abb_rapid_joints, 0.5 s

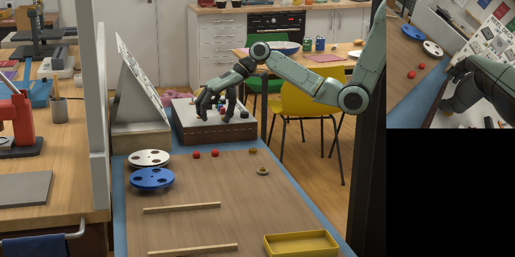R joints 88 11 107 28 -78 -34, 219 -544 103, 12 -14 -98, 64 -74 19, 60, tips 23 16 149, 31 95 150, 8 95 150, -13 49 79. Torso joints 720. Base. Camera 1725 137 656, -84 -43 -34, -45 89 -2
MoveAbsJ [87.7,10.8,106.7,28.2,-78.2,-34.4], vmax, fine, tool0;
g_MoveTo 59.8;
Set_thumb [23.4,16.4,149.2];
Set_index [30.6,95.2,149.6];
Set_middle [8.4,95.4,149.5];
Set_ring [-13.3,48.6,79.4];
Set_torso [719.6];
Set_base [0.0,0.0,0.0];

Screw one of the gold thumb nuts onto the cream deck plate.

MoveAbsJ [87.9,12.0,107.1,29.9,-82.4,-36.7], vmax, fine, tool0;
g_MoveTo 47.8;
Set_thumb [19.6,24.6,148.5];
Set_index [30.6,89.1,149.6];
Set_middle [8.4,89.3,149.5];
Set_ring [-13.3,48.6,79.5];
